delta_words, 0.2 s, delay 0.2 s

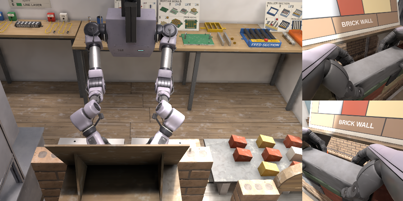R -142 991 825, 58 81 8, 22 -6 -97, 54, tips 15 12 125, 24 82 125, 5 78 126, -13 75 122, -34 74 110. L -3 991 829, -57 82 5, 17 6 98, 54, tips 15 -11 125, 24 -82 126, 5 -78 126, -13 -75 122, -33 -73 109. Base. Camera 1297, 2 63 78, 100 -3 0

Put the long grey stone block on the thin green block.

R left 7 up 44 away 9 tipleft 1 open 5t500497500i500504500m500504500r500504500l499505500 L right 3 up 46 away 11 tipaway 0 open 5t500503500i500496500m500496500r500496500l499495500 B500500500
